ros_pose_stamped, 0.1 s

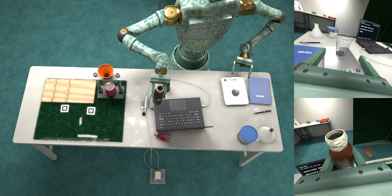R 581 -411 385, 92 -26 -30, -25 -96 9, 53. L 381 228 93, 89 -44 -14, -44 -90 0, 104. Base. Camera 1234 -589 1801, -42 7 -91, 17 99 0
right_pose: {position: {x: 0.5809, y: -0.4108, z: 0.3852}, orientation: {x: 0.802, y: -0.076, z: 0.582, w: 0.110}}
right_gripper: {position: 0.0528}
left_pose: {position: {x: 0.3808, y: 0.2277, z: 0.0929}, orientation: {x: 0.737, y: -0.171, z: 0.637, w: 0.148}}
left_gripper: {position: 0.1042}
base: {forward: 0.0000, left: 0.0000, turn_left: 0.000}

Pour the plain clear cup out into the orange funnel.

right_pose: {position: {x: 0.5775, y: -0.4627, z: 0.4084}, orientation: {x: 0.798, y: -0.155, z: 0.569, w: 0.122}}
right_gripper: {position: 0.0430}
left_pose: {position: {x: 0.4070, y: 0.2150, z: 0.0885}, orientation: {x: 0.752, y: -0.174, z: 0.619, w: 0.145}}
base: {forward: 0.0000, left: 0.0003, turn_left: 0.000}
